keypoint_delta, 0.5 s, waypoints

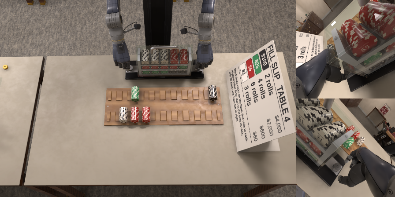R -147 1245 787, 0 100 0, 23 0 -97, 28, tips 15 17 125, 15 76 125, 6 44 75, -10 40 66, -21 39 60. L 219 1265 787, 0 100 0, 1 0 100, 4, tips -1 -33 124, 31 -61 125, 6 -44 69, -10 -42 62, -22 -40 56. Base. Camera 1303, -3 90 43, 100 3 0

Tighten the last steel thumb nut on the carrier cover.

R500500500501500496499500504t500500500i500500500m500500500l500500500 L500500500501501516501501484t517511500i484491500m500500500r500500500l500500500
